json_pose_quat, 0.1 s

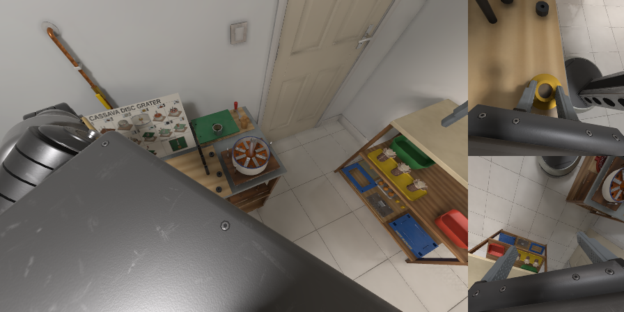R 577 -290 537, 0 0 -100, 0 100 0, 110. L 164 363 29, 36 -45 -82, -79 -62 0, 35. Base. Head 32 59. Camera 108 36 814, 43 27 -86, 53 -85 0
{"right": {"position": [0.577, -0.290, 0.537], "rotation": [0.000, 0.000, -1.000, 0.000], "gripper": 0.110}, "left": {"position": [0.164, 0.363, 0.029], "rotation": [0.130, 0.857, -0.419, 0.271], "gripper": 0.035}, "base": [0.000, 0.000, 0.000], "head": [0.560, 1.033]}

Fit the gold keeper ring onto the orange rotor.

{"left": {"position": [0.164, 0.364, 0.041], "gripper": 0.028}, "head": [0.558, 1.033]}
